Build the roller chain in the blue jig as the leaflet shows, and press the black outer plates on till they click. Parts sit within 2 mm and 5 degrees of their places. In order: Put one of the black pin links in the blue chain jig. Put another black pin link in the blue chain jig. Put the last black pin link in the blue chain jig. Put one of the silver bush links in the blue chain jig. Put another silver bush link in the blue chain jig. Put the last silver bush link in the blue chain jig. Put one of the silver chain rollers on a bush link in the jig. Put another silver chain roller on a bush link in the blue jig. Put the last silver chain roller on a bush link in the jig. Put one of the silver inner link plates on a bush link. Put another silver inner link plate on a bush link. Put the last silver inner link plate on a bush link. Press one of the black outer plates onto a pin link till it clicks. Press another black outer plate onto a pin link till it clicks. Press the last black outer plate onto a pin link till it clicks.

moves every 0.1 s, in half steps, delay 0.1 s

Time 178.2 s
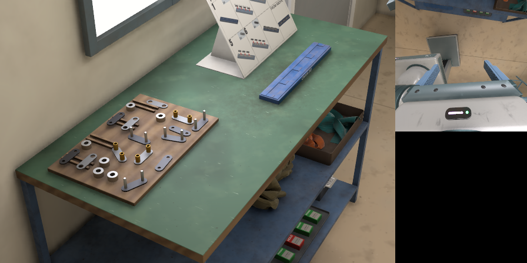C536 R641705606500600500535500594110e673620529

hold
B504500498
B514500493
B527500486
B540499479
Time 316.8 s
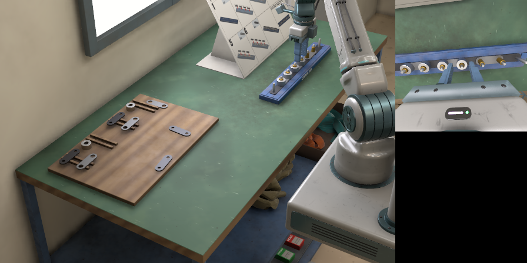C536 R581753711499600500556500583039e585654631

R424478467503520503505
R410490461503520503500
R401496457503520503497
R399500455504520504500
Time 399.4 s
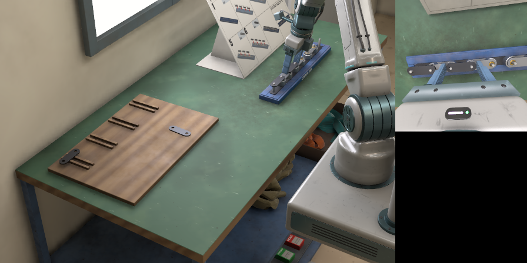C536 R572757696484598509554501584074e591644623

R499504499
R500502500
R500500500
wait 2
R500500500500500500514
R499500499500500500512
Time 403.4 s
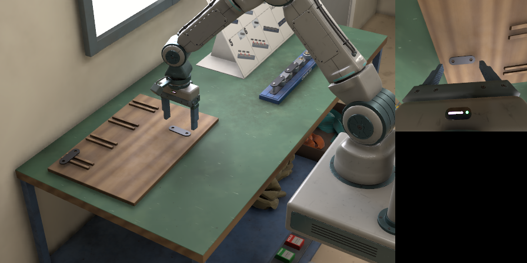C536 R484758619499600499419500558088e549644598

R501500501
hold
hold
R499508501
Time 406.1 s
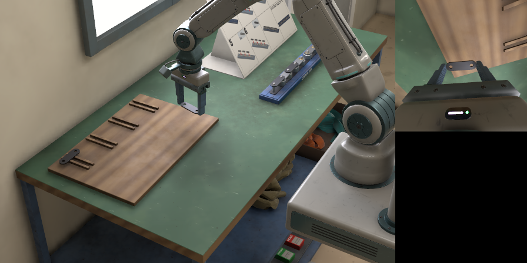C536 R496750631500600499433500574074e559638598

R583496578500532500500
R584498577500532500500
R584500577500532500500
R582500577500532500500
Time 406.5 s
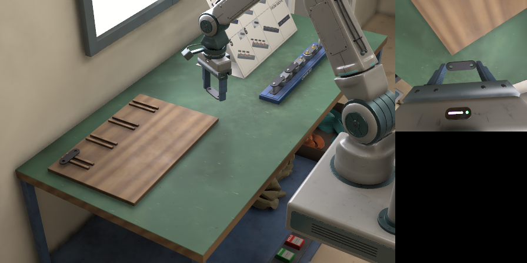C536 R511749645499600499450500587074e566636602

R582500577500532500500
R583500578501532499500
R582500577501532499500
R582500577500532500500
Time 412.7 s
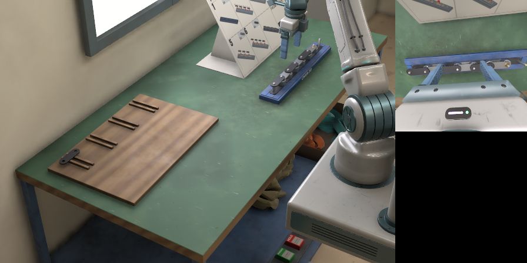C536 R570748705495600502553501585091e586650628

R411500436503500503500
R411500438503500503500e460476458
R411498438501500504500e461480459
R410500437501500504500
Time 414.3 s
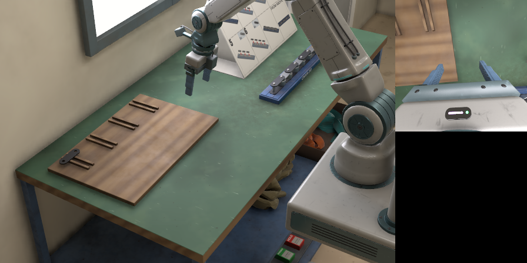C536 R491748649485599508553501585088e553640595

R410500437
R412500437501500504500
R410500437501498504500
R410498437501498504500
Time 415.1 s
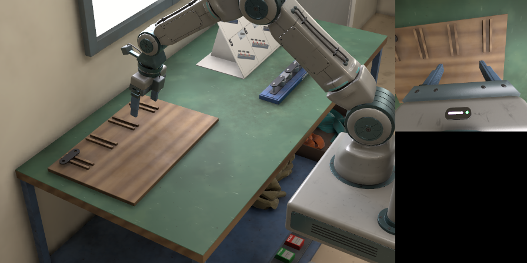C536 R453748621480597510553502585088e535650581

R410500437503500503500
R408500436503498506500
R410498434503498506500
R411500436
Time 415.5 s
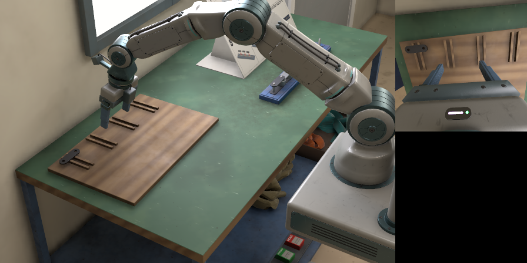C536 R434748608478597512552502585088e525660574

R411504436501500504500
R410510437503500506500
R414518438
R424530443503498506500
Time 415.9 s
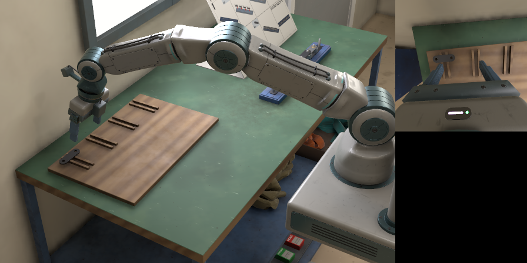C536 R417749596476596513553502585088e517672570

R442532459
R465522475
R483512488501500501500
hold
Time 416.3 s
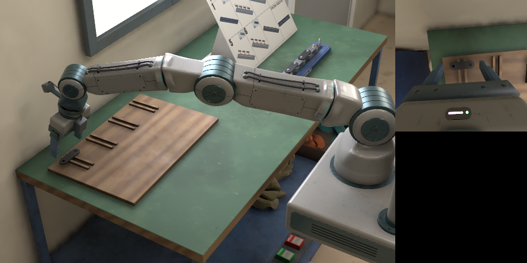C536 R407755588474596514552502585088e510692567

hold
hold
hold
hold
R503510503
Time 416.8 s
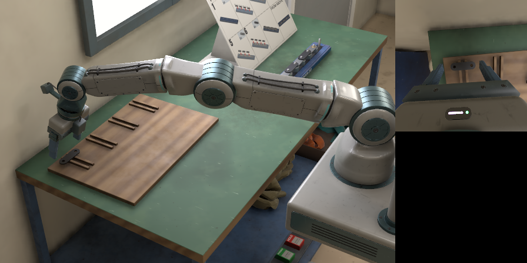C536 R407755588474595514552501585088e509694567

R504518504
R504526504497498500500
R503526503
R503524503
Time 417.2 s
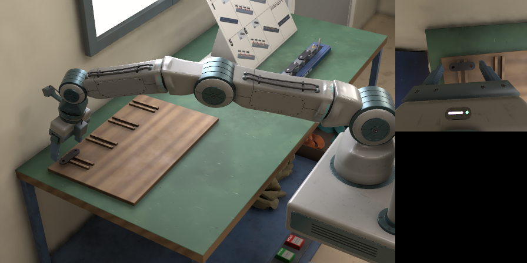C536 R408760589474596513551502586088e509694567

R501518499
R500512500
hold
R501502501
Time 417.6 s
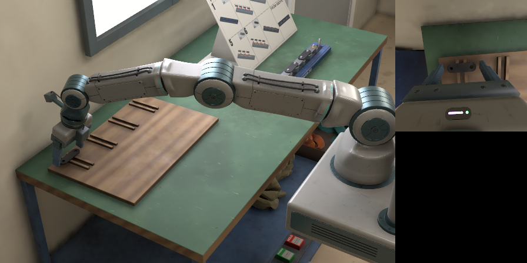C536 R408763589474596513551502586088e509695567

R500500500500500500476
hold
R500500500
hold
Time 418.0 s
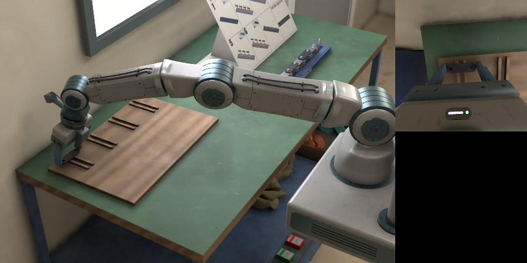C536 R408763589474596513551502586074e509695567

hold
hold
R500494500
R501486501
R507468504
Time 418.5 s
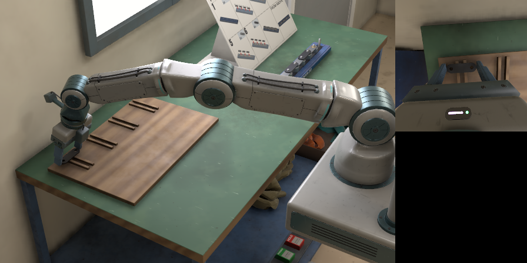C536 R408762589474596513551502586074e509694567

R515452513
R536442529500502500500
R557446545
R574460560
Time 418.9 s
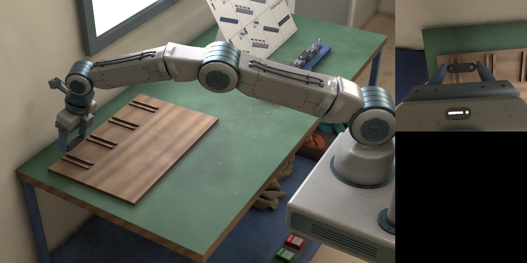C536 R414752594473595513552502586074e514677569

R585478566
R589492570
R589496567
R587498569500502500500
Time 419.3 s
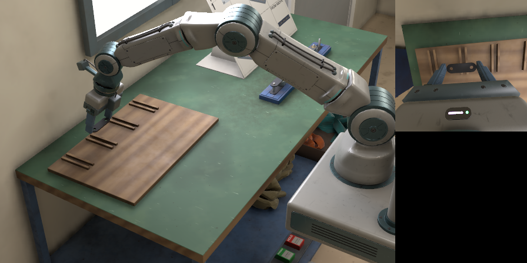C536 R432749608473595513552502586074e525659574

R587500569e543450525
R587500569
R587500569
R587500569
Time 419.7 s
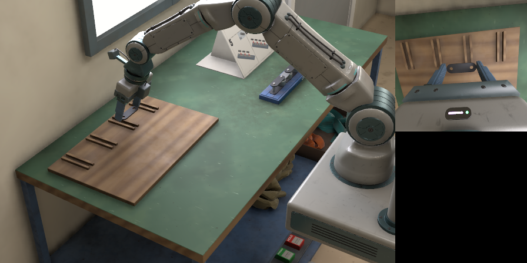C536 R451749623473595514552502585074e535649581

R588500566499502499500
R588498566
R586498567
R587500569
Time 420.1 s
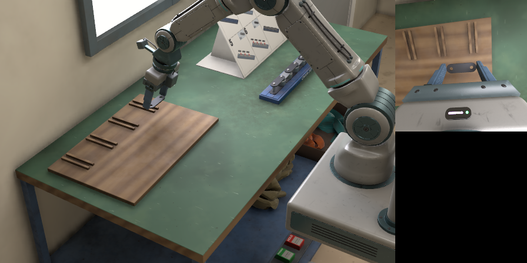C536 R469749637473595514553502585074e545643589

R589500567
R588500566500502500500
R588500566
R586500567
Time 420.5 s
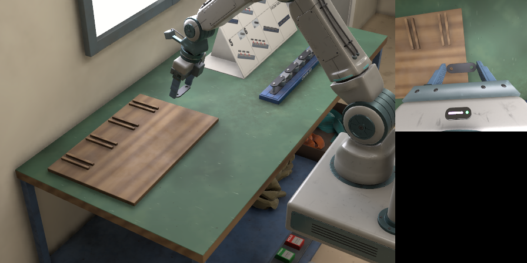C536 R488749651473595514553502585074e556639597

R586500567
R588500566
R586500567
R586500567
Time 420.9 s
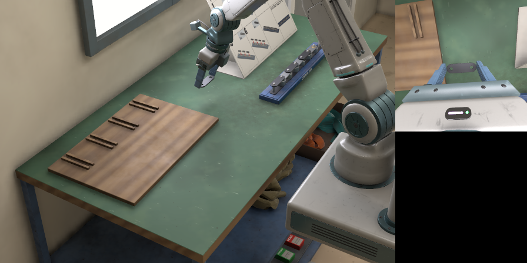C536 R506749666473595514553502585074e566638605

R586500567500502500500
R588500566
R588500566
R586500567
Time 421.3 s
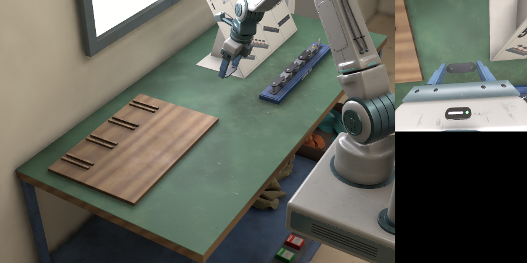C536 R525749680473595515554502584074e576639612

R586500567
R586500567503500500500
R588500566503502500500
R588500566
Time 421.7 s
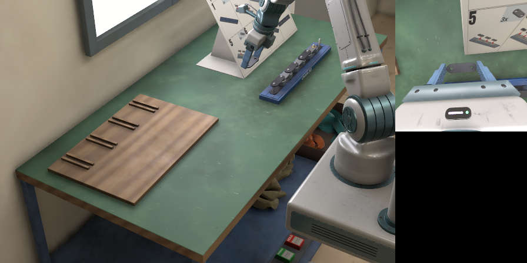C536 R543749695473595516554502584074e586642619

R586500567
R586500567
R586500567
R585500566
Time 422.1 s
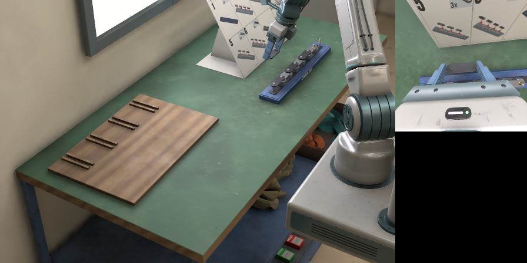C536 R559749708473595516555502584074e593646625

R585500566
R586500567
R586500567
R586504567
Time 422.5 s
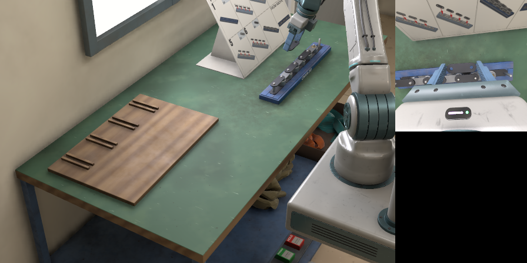C536 R580749724473595516555502584074e603656635

R582508566501502501500
R575514558
R564518550
R542516535
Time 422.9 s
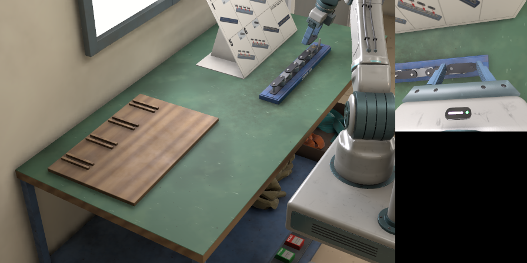C536 R595751735472595516555502583074e609666641

R521510519
R508504506
hold
hold
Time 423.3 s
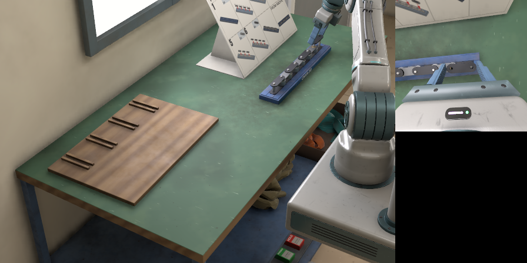C536 R600753739472595517556502583074e612673645

hold
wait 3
R499500501499500499500
R499502501
R499504501
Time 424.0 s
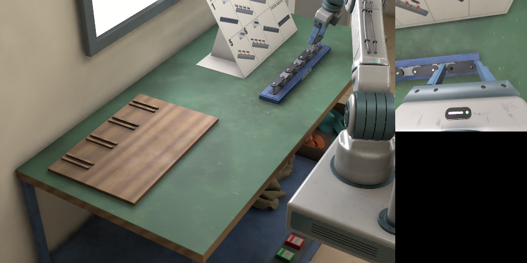C536 R599753739473595516556502583074e611674645

R500506500
R500506500
R500506500
R500504500
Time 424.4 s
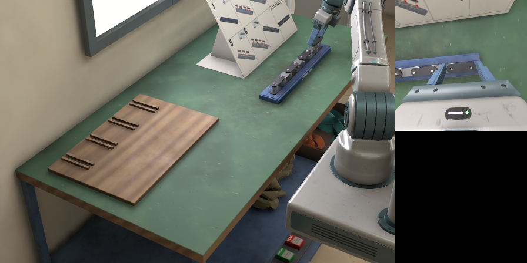C536 R599754739473595516556502583074e611675645

R500508500
R500512500
R501512499
R500508500
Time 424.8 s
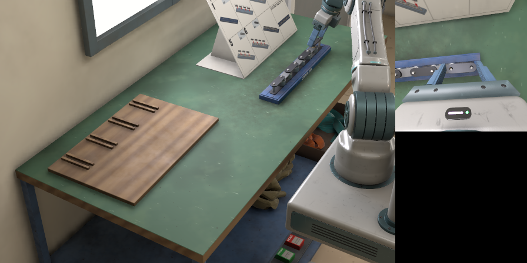C536 R599755739473595516556502583074e612675645

R500500500
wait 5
R499498501
R499494501
R499488501
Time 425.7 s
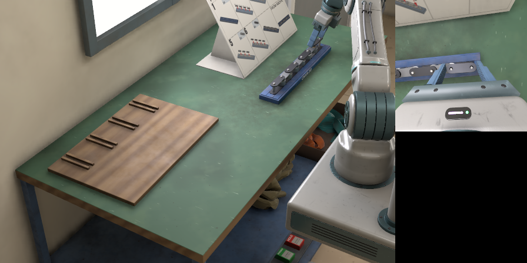C536 R599755739473595516556502583074e611675645

R500484500
R500486500
R500492500
R500496500
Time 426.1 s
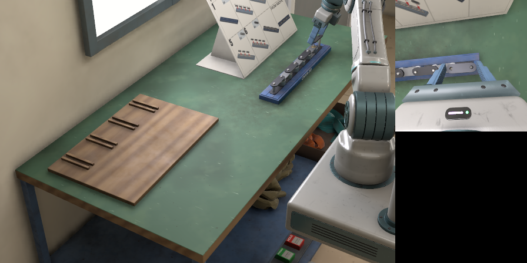C536 R599752739473595516556502583074e611674645

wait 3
R500498500
hold
R499496499
R499496499
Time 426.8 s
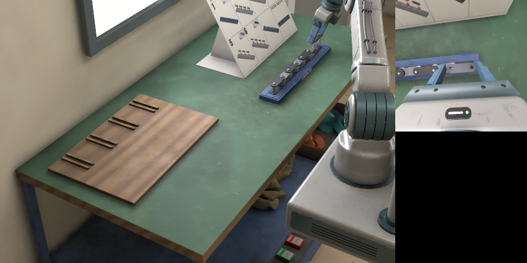C536 R599752739473595516556502583074e611674645

R500494500
hold
hold
R501500499
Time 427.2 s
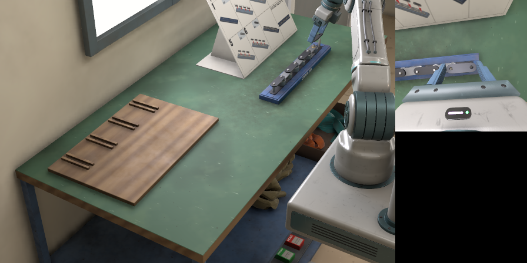C536 R599751739473595516556502583074e611674645

R510500493
R524498485
R554498470500502500500
R580500457
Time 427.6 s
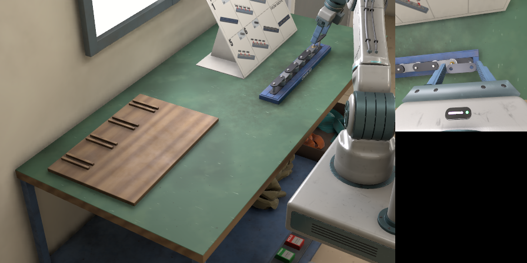C536 R605751736473595517556502583074e614670642

R595502449
R590508450501500499500
R565520463
R537530478499500499500
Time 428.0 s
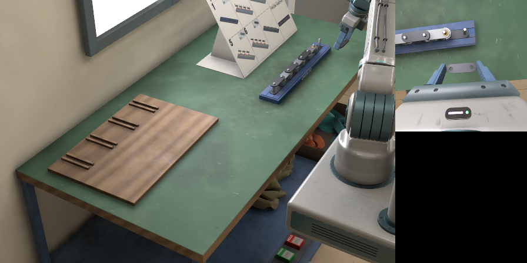C536 R623753727473595518556500583074e624663637

R516536490
R506534497
R501522499
R500514500
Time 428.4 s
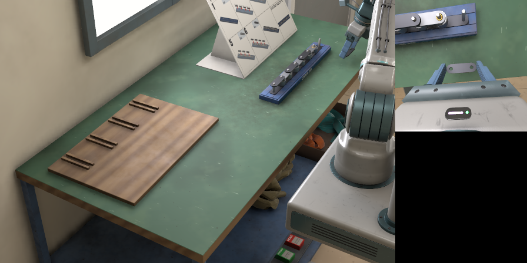C536 R625760726474595517556501583074e626666638

R500516500
R500524500
R500526500
R500524500
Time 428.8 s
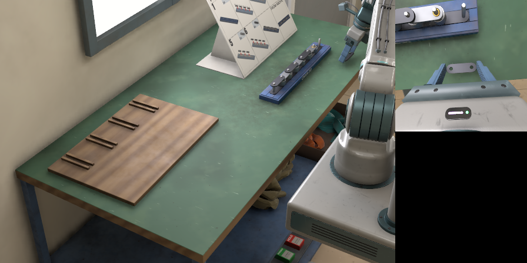C536 R625764726474595517556501583074e626668639

R500518500
R499514499
R499510499
R499508499500500500514
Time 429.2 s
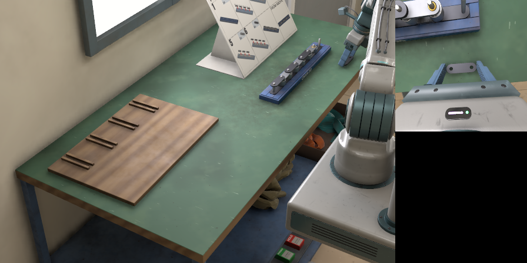C536 R625767725474595517556501583074e627669640

hold
R500504500
hold
hold
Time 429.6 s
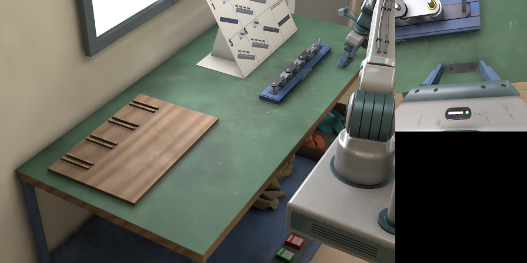C536 R625768725474595517556501583088e627669640

R500500500
R500494500
R499482501
R500472500
R500470500
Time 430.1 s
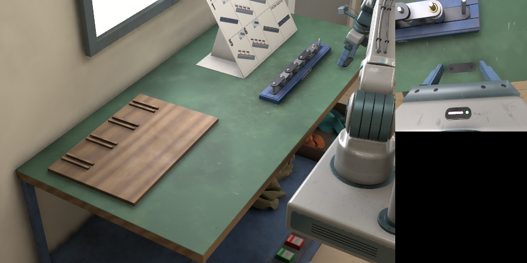C536 R624765726474595517556501583088e626669639

R500472500
R500482500
R500494500
hold
